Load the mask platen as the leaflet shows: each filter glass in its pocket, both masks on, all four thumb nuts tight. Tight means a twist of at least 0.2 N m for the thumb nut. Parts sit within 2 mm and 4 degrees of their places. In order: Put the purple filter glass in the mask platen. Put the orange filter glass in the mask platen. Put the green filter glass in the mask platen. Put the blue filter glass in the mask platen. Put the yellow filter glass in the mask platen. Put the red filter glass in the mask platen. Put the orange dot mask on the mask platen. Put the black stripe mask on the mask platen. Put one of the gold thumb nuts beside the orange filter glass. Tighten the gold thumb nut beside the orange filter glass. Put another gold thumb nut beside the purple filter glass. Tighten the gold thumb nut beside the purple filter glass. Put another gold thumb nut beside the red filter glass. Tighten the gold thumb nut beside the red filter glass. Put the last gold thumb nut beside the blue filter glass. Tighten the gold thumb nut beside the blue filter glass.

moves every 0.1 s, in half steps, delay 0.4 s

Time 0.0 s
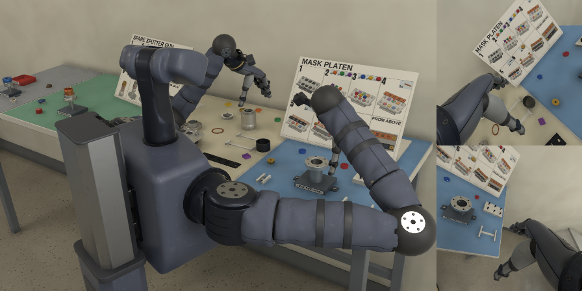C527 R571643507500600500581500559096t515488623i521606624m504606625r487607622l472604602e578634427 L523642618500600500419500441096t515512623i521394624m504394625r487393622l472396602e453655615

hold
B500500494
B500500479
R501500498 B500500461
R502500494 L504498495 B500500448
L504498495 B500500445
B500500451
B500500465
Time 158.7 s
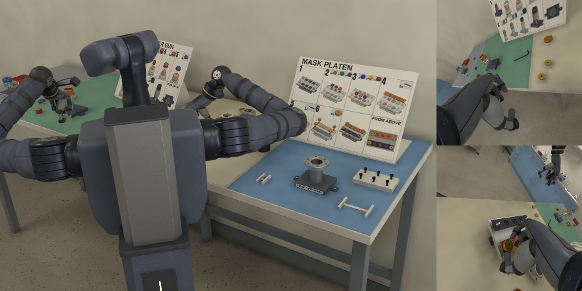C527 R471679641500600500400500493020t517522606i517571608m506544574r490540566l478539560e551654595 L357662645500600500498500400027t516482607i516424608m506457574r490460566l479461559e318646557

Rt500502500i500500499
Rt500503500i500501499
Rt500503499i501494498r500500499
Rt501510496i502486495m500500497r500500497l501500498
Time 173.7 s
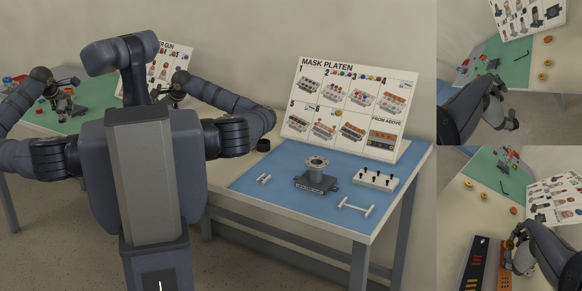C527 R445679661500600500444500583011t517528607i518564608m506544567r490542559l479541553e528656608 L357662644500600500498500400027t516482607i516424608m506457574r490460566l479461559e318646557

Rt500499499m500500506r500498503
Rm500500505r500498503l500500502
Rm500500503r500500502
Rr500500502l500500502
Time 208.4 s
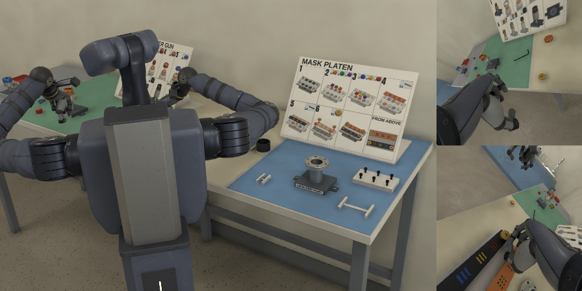C527 R443678650499600500404499529000t517541604i520550607m507545563r490543556l478542551e531653608 L357662645500600500498500400027t516482607i516424608m506457574r490460566l479461559e318646557

R447504498
R443508497499498498500 L494504500
R464508503t501504499i500502498m500500502r500499502l500499501
R492496506t500492502i498514501m500499505r500498506l501498505
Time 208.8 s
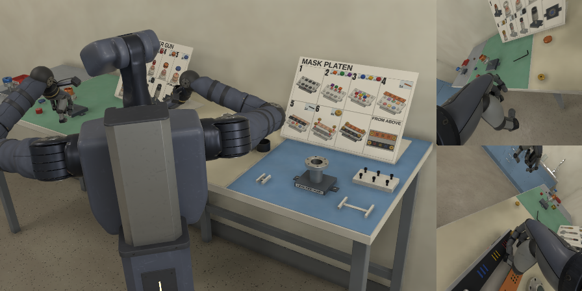C527 R442679644499600500404499529000t517537604i520546607m507545563r490543556l478542551e535653605 L357662645500600500498500400027t516482607i516424608m506457574r490460566l479461559e318646557

R512492516t499485502i497522501m500497508l500499506 L506496500
R515492527t499485503i497520501m500499508l501498507 L506498500
R508498523t499488502m500500506r500500502 L501502502
R501500511t500494500r500500502
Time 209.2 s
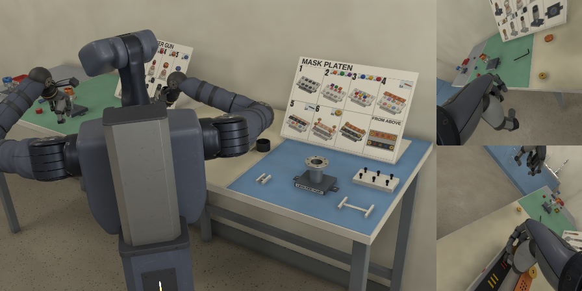C527 R433680644500600499404501527000t517539604i520550607m507545564r490542557l478541551e527654609 L355663644500600500498500400027t516482607i516424608m506457574r490460566l479461559e318646557

Rt500498499r500500502l500500501
R502498501r500500502
Rr500500502
Rr500500502
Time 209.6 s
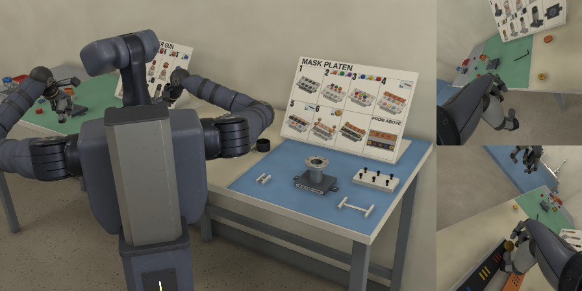C527 R435679648500600499404500527020t516522607i517571608m507543573r490541563l479539559e526653609 L356662645500600500498500400027t516482607i516424608m506457574r490460566l479461559e318646557

Rt500504500i500496500
Rt501505500i501495500
R501500498i501495500
Ri501495500
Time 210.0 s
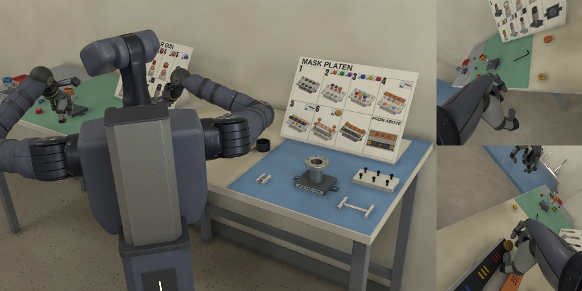C527 R435679649500600500404500527021t517521606i517572608m507544574r490540565l479539560e526653609 L357662645500600500498500400027t516482607i516424608m506457574r490460566l479461559e318646557

R500500500500504500500t500502500i500495500
R500500500502516501500t500502500i500495500
R502500499502530501500t500503500i500501500
R502500499500536500500t500502499i500497498
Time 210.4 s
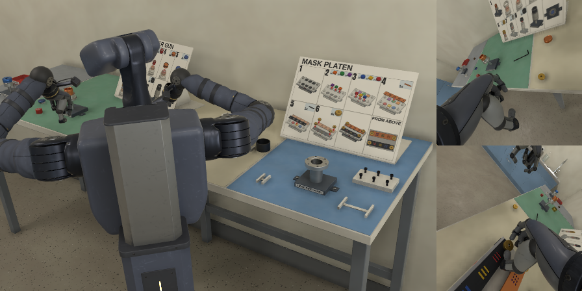C527 R435679648500600500404500527014t517526606i518567608m507544574r490540566l479539560e526653609 L357662645500600500498500400027t516482607i516424608m506457574r490460566l479461559e318646557

R502500501500536500500t501509497i502490495m500500498r500500498l500501498
R502500501500536500500t502515493i503483491m500500497r500500497l501500497e504492501
R502500499500536500500t503517492i504482490m500500497r500500497l501501497
R502500499500536500500t504519491i504481490m500500497r500500497l501501497
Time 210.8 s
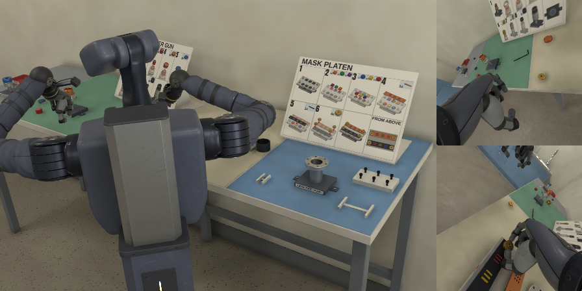C527 R435679648500600500409500542011t517528606i518565608m507544574r490540566l479539560e528653609 L357662645500600500498500400027t516482607i516424608m506457574r490460566l479461559e318646557

R502500501500536500500m500500497r500500497
R504502501500538500500m500500497r500500497l500500498
R504502501500538500500m500500497r500500497l500500498
R504502499498538499500
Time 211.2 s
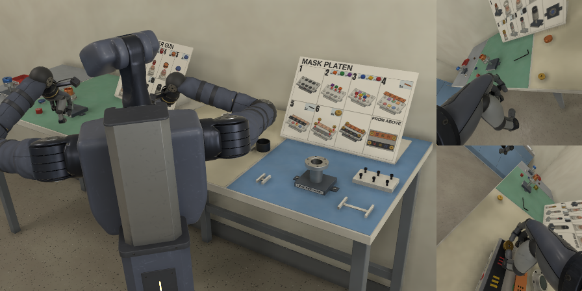C527 R435678648500600500424500565010t514529606i518563607m507544571r490540563l479540557e528652609 L356662644500600500498500400027t516482607i516424608m506457574r490460566l479461559e318647557

R504502499498538499500m500500497r500501497l500501498
R506502500500538500500
R506502500501536498500
R506502500501524498500t510519490m500501498r500501499l500501499
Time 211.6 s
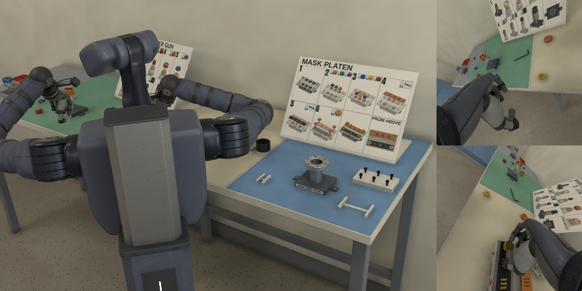C527 R435678648500600500444500583009t512529607i518563608m507544567r490540559l479540554e526652610 L356662644500600500498500400027t516482607i516424608m506457574r490460566l479461559e318647557

hold
hold
R502500501500500500500r499501499
hold
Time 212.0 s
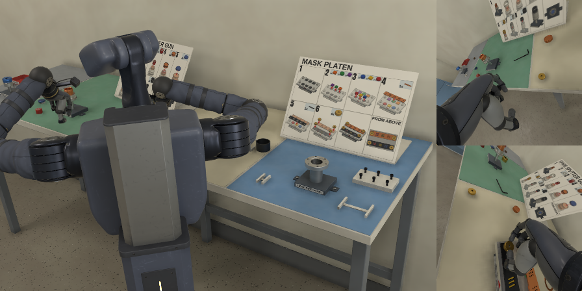C527 R435678648500600500467500594009t511529607i518563608m507544564r490541557l478541552e521652611 L356662645500600500498500400027t516482607i516424608m506457574r490460566l479461559e318647557

hold
hold
R500500500500500500500t511519489
hold
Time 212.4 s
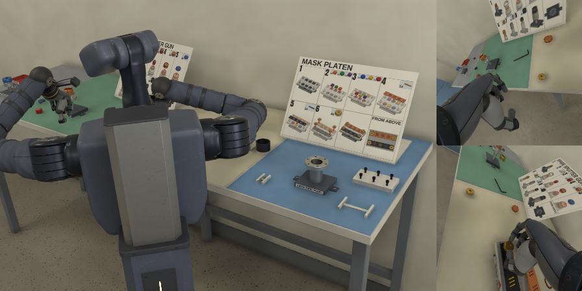C527 R435678648500600501467499595010t511529607i518563608m507545563r490542556l478542551e521652611 L357662645500600500498500400027t516482607i516424608m506457574r490460566l479461559e318647557

hold
hold
Rt510519490i503482490
Rt506509496i501491496
Rt499500500i499500500
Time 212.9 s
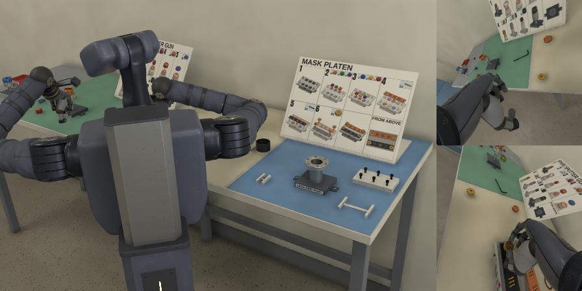C527 R435678648500600501466499594010t512529607i518563608m507545563r490543556l478542551e521652611 L357662645500600500498500400027t516482607i516424608m506457574r490460566l479461559e318647557

Rt498498500i498502500
Rt499496500i499503500
Rt500495500i500505500
Rt501494500i499507500m500499503r500499502l500499502
Rt503497499i499505499m500499507r500499504l500499503
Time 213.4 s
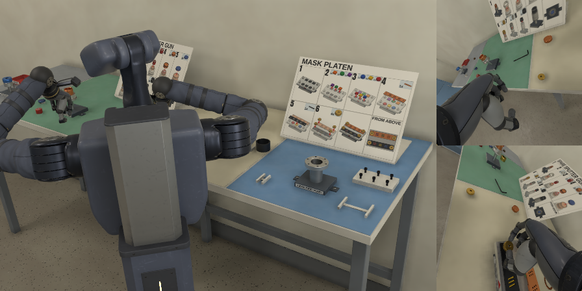C527 R435678648500600501467499594010t512529607i519563609m507545563r490543556l478542551e521652611 L357662645500600500498500400027t516482607i516424608m506457574r490460566l479461559e318647557

Rt504499499m500499508r501497505l501498505
Rt504500500m499500506r500499506l500500503
Rm499500504l501498503
R498492499498502499500m500500503r500501503l501499503
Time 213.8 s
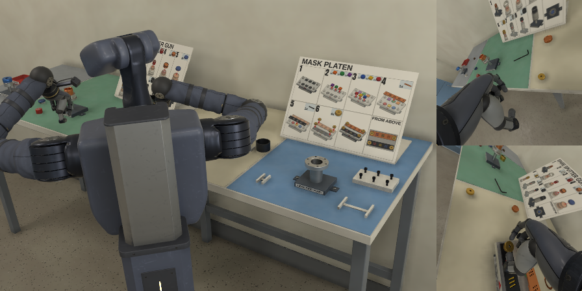C527 R435678648500600501467499594018t511524607i518569609m507544563r490542556l478542552e521652611 L357662645500600500498500400027t516482607i516424608m506457574r490460566l479461559e318647557

R495482503r500500502l501499503
R471482509500494500500r500500502
R436488516500482500500t501499500i500501500
R414496520500472500500t500498500i499503500
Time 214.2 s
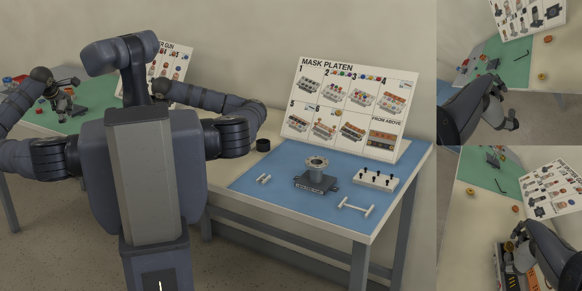C527 R435678648500600501467499594020t516522607i517571608m506543572r490540563l478540556e521652611 L357662645500600500498500400027t516482607i516424608m506457574r490460566l479461559e318647557

R409504521500466500500i500502500
R411508521500462500500
R416510521502462501500
R414512520501464502500
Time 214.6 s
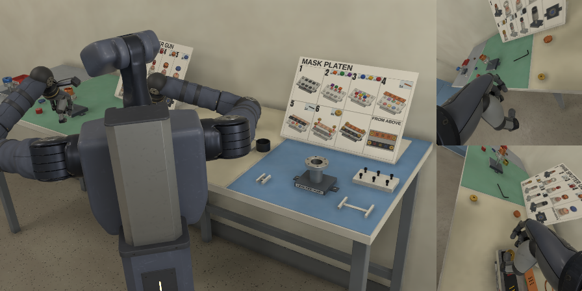C527 R430675649500600500464500593020t516522607i517571608m506543574r490540566l479539559e514650613 L357662644500600500498500400027t516482607i516424608m506457574r490460566l479461559e318647557

R411512521501464502500e426490497
R414510520501466502500
R422508518502472501500
R440506515501480502500e439480489
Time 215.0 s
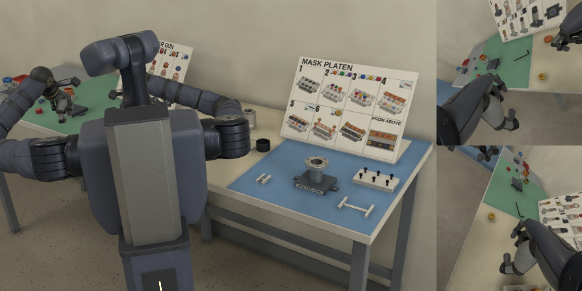C527 R408676655501600499438501579023t516520607i517574608m506543574r490540566l479539559e498649615 L357662645500600500498500400027t516482607i516424608m506457574r490460566l479461559e318647557

R464504509501488502500e464480494
R484502506502494501500e484482498
R491500504e492488498
Re496490501
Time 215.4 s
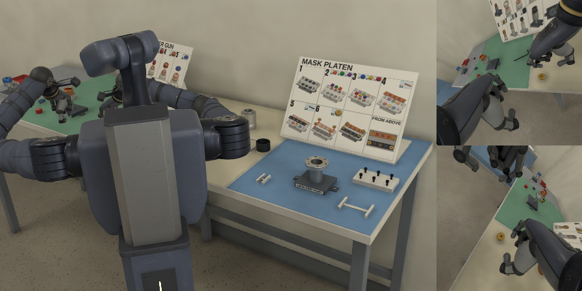C527 R390679659501600499421501561023t516520607i517574608m506543574r490540566l479539559e481646613 L357662645500600500498500400027t516482607i516424608m506457574r490460566l479461559e318647557

R498500501499498502500
Re504494501
R501500498500500500500
hold
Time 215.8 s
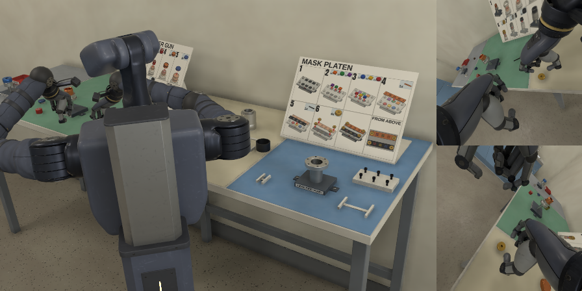C527 R384680660501600500417501556023t516520607i517574608m506543574r490540566l479539559e475642612 L357662645500600500498500400027t516482607i516424608m506457574r490460566l479461559e318647557

hold
R499502502
R496518505e497502497
R494536509e490498497
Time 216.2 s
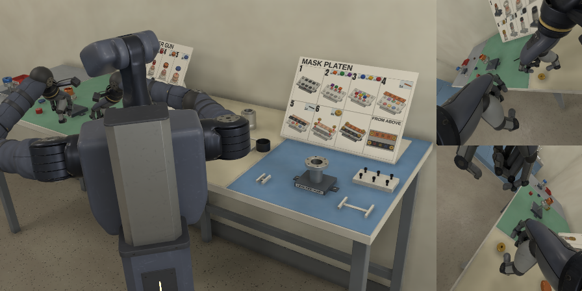C527 R384680660500600500417500556023t516520607i517574608m506543574r490540566l479539559e475641612 L357662645500600500498500400027t516482607i516424608m506457574r490460566l479461559e318647557

R494548507e490504497
R495548503e492510498
R499540502e496510499
R501524502
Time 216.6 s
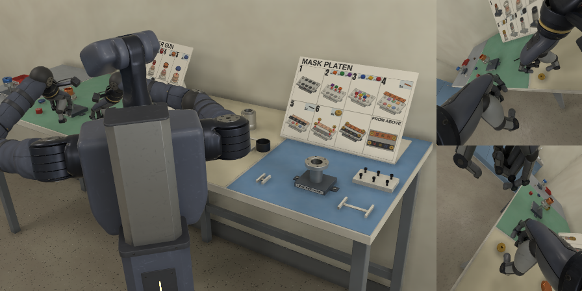C527 R383681661500600500417500556023t516520607i517574608m506543574r490540566l479539559e475641612 L357662645500600500498500400027t516482607i516424608m506457574r490460566l479461559e318647557

R500512500
hold
hold
Rt501505500i500496500
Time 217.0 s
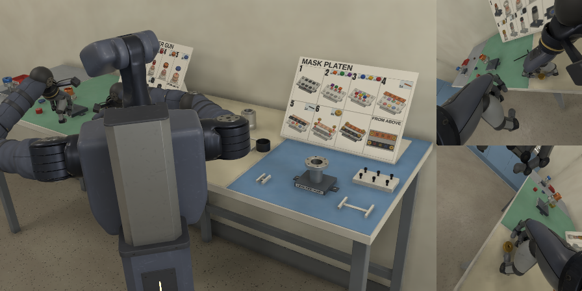C527 R382691662501600500417501556023t516520607i517574608m506543574r490540566l479539559e473642611 L357662645500600500498500400027t516482607i516424608m506457574r490460566l479461559e318647557

Ri500495500
Ri501495500
Rt500502500i500495500
Rt500502500i500495500
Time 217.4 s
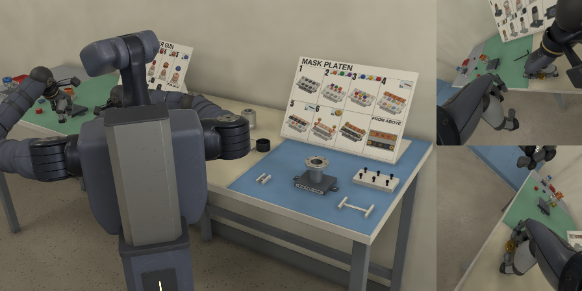C527 R382693662500600500417500556023t516520607i517573608m506543574r490540566l479539559e473643611 L357662645500600500498500400027t516482607i516424608m506457574r490460566l479461559e318647557

Ri500495500
Rt501503500i501495500
Rt500504500i500499500
Rt500501499i500498499
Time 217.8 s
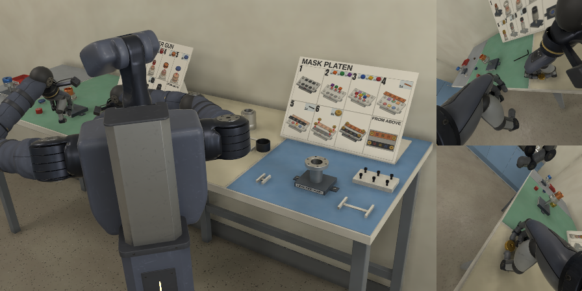C527 R382693662500600500417500556014t517526607i517567608m506543574r490540566l479539559e473643611 L357662645500600500498500400027t516482607i516424608m506457574r490460566l479461559e318647557

Rt500503498i501496498m500500498r500500498l500500498
Rt500505497i501494497m500500497r500500497
Rm500500497r500500497l501500497
Rt500506498i501492497m500500497r500500497
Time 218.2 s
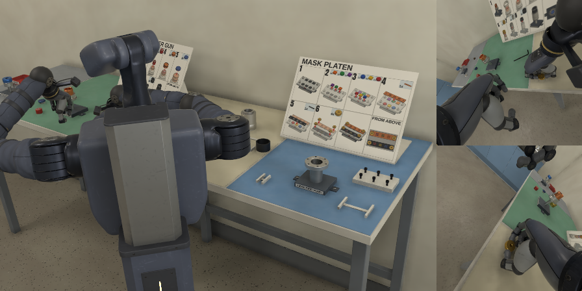C527 R382693662500600500417500556011t517528607i518564608m507543574r490540566l479539559e473643611 L357662645500600500498500400027t516482607i516424608m506457574r490460566l479461559e318647557

Rm500500497r500500497l501501498
Rm500500497r500500497l500500498
R500498500t501505498i501493497m500500497r500500497l500500498
R500490500
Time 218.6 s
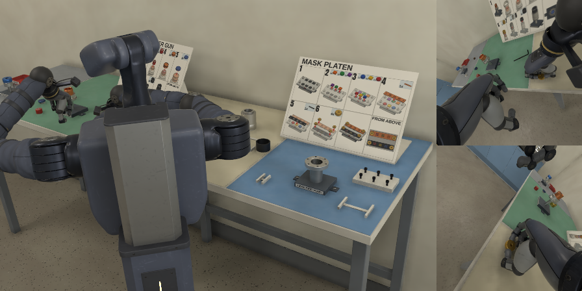C527 R382693662500600500417500556009t517529606i518563608m507543571r490540563l479539557e473643611 L357662645500600500498500400027t516482607i516424608m506457574r490460566l479461559e318647557

R502480499m500500497r500501497l500501498
R518476488500498500500
R535474476500494500500
R553476465500488500500m500501498r500501499l500501499
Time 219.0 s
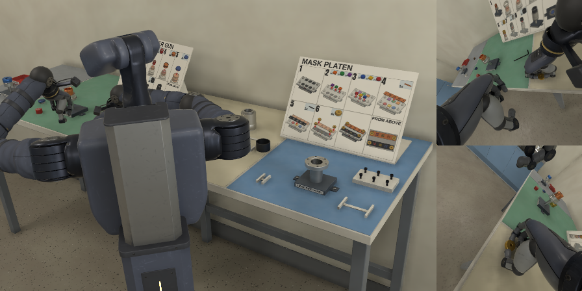C527 R382692662500600500417500556009t517529607i518563608m507543567r490540559l479539554e473643611 L357662645500600500498500400027t516482607i516424608m506457574r490460566l479461559e318647557

R566480454500484500500
R575482446500482500500e598494512
R580482443498478499500m500501499r499501499l500501499e600494505
R582482442498476499500e598498498
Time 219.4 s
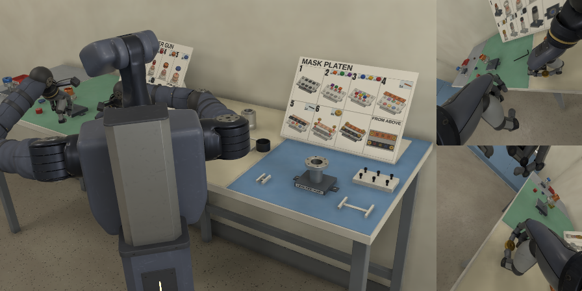C527 R388687658500600500415500553009t518529607i518563608m507543564r490541557l478540552e479641613 L357662645500600500498500400027t516482607i516424608m506457574r490460566l479461559e318647557

R584484444498476499500e593498492
R585486448498474499500
R587486453498474499500
R590484458498474499500
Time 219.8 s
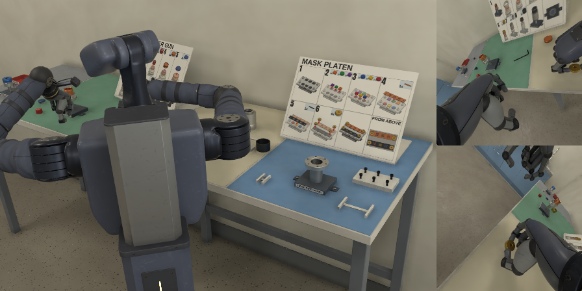C527 R404683647500600501408500540010t518529607i518563608m507545562r490542556l478542551e501640616 L357662645500600500498500400027t516482607i516424608m506457574r490460566l479461559e318647557

R592482465498474499500
R595482472498476499500
R595482478498478499500e579494461
R596482483498478499500
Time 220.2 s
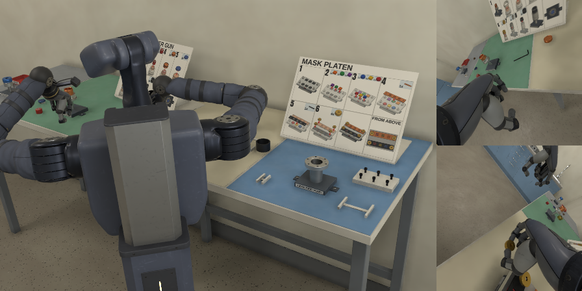C527 R423680636500600501403500522010t518529607i518563608m507545562r490542556l478542551e521640613 L357662645500600500498500400027t516482607i516424608m506457574r490460566l479461559e318647557

R593484486498480499500
R582490489498484499500
R566494493498488499500
R542502497499492498500
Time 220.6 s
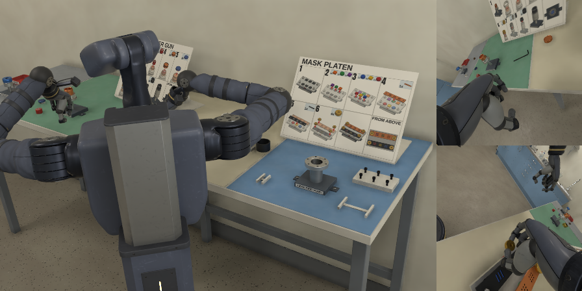C527 R444676630500600501400500505010t518529607i518563608m507545562r490542556l478542551e540640605 L357662645500600500498500400027t516482607i516424608m506457574r490460566l479461559e318647557

R521510498
R509510498
hold
hold
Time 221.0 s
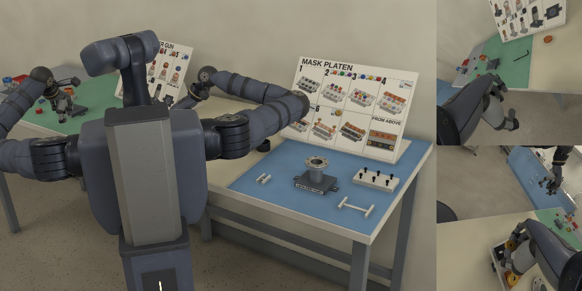C527 R461674628500600501400500494010t518529607i518563608m507545562r490542556l478542551e552641597 L357662645500600500498500400027t516482607i516424608m506457574r490460566l479461559e318647557

hold
R500502500
R500504500
R502506499
hold
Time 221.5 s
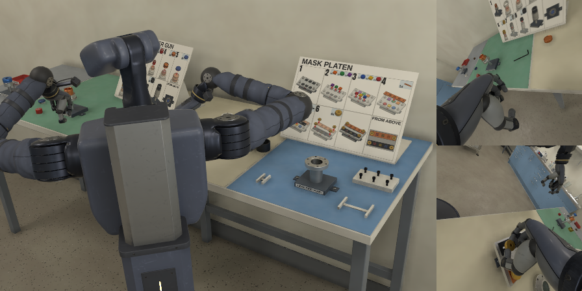C527 R462676628500600500400500493010t518529607i518563608m507545562r490542556l478542551e554641595 L357662645500600500498500400027t516482607i516424608m506457574r490460566l479461559e318647557

R500502500
R498502499
R501504498500504500500
R501504498500512500500
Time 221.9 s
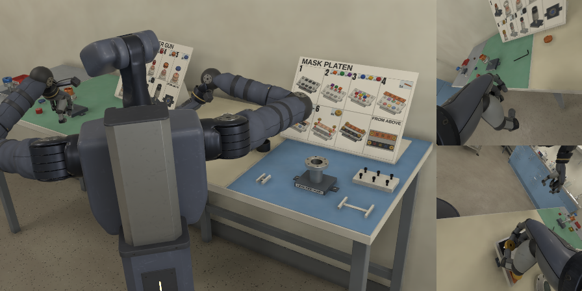C527 R463677628500600500400500493010t518529607i518563608m507545562r490542556l478542551e554642595 L357662645500600500498500400027t516482607i516424608m506457574r490460566l479461559e318647557

R501502498500520500500
R498502499500526500500
R499502502500532500500t499505498r500501500
R501502502500534500500
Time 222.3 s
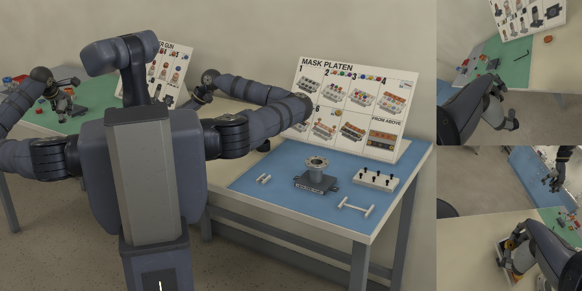C527 R463677628500600500400500496010t518529607i518563608m507545562r490542556l478542551e555642595 L357662645500600500498500400027t516482607i516424608m506457574r490460566l479461559e318647557

R502502501500536500500
R502502499500536500500
R502502499500536500500
R501502498502536501500
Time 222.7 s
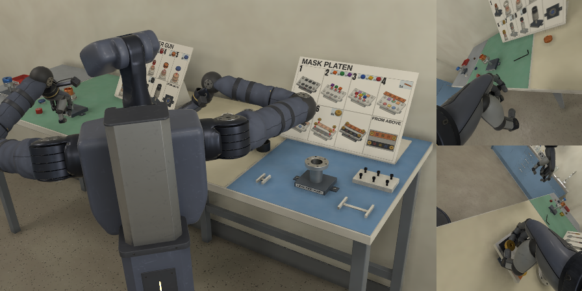C527 R462678628501600500402501517010t517529607i518563608m507545562r490543556l478542551e557641593 L357662645500600500498500400027t516482607i516424608m506457574r490460566l479461559e318647557

R501502498502532501500
R500502500500528500500
R500502500500518500500
R500500500500508500500
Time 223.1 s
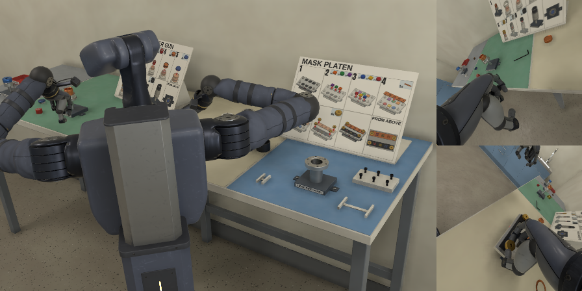C527 R463679628500600500410500544010t517529607i518563608m507545562r490543556l478542551e559641591 L357662645500600500498500400027t516482607i516424608m506457574r490460566l479461559e318647557

hold
hold
Rt501503498i501494498
Rt500501499i500498499
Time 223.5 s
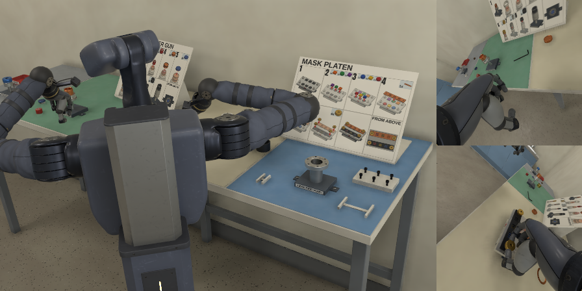C527 R463679628500600500419500559010t516529607i518563608m507545562r490543556l478542551e559641591 L357662645500600500498500400027t516482607i516424608m506457574r490460566l479461559e318647557

Rt500499500i500501500
Rt500498500i500502500
Rt500496501i500503500
Rt499495501i499504500
Rt500494500i499506499m500499505r500498503l501498503
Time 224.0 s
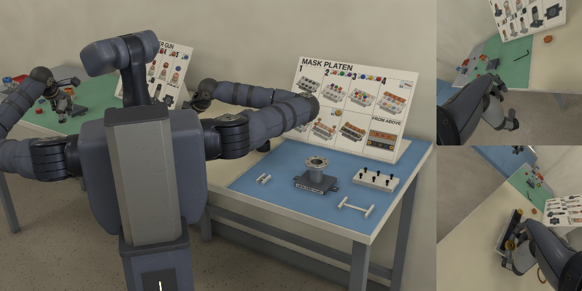C527 R463679628500600500419500559010t516529607i518563608m507545562r490543556l478542551e559641591 L357662645500600500498500400027t516482607i516424608m506457574r490460566l479461559e318647557

Rt500497499m500498507r500499503l500499503
Rt501499499i500503500m500499508r500498507l500499504
Rm500500506r500500504l500499502
Rm500500505r500500504l501498504
